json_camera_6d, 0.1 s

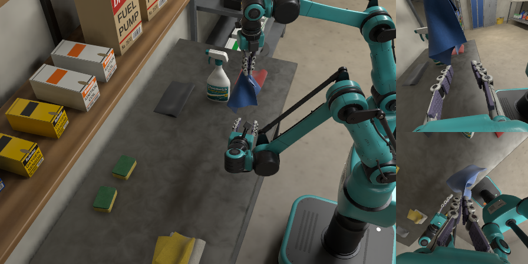R 179 -223 1540, 2 67 75, 98 -16 12, 2. L 184 -30 1615, 25 -49 84, 97 18 -19, 48. Camera 1399, -2 -66 -75
{"right": {"position": [0.179, -0.223, 1.540], "rotation": [-0.200, -0.728, 0.655, 0.980, -0.164, 0.116], "gripper": 0.002}, "left": {"position": [0.184, -0.030, 1.615], "rotation": [0.056, -0.854, -0.517, 0.967, 0.176, -0.186], "gripper": 0.048}}

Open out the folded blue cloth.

{"right": {"position": [0.179, -0.223, 1.540], "rotation": [-0.199, -0.729, 0.655, 0.980, -0.164, 0.116], "gripper": 0.000}, "left": {"position": [0.184, -0.030, 1.615], "rotation": [0.056, -0.854, -0.517, 0.967, 0.176, -0.186], "gripper": 0.048}}
